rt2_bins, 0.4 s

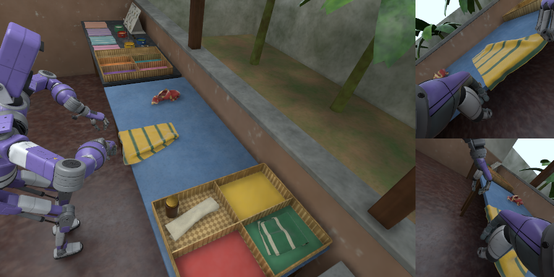R 413 -80 45, 4 5 -100, 43 90 6, 19, tips 15 30 124, 21 64 125, 4 63 125, -12 65 121. L 411 182 40, 7 -1 -100, -99 13 -7, 19, tips 14 -30 125, 21 -63 126, 4 -64 125, -13 -64 122. Base. Camera 406 -1084 1025, 41 63 -66, 89 -45 11

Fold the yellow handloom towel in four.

0 130 121 125 144 110 102 191 128 127 128 128 130 128 128 130 128 128 130 128 131 126 125 125 105 126 193 128 130 128 128 126 128 128 126 128 128 126 128 128 128 128
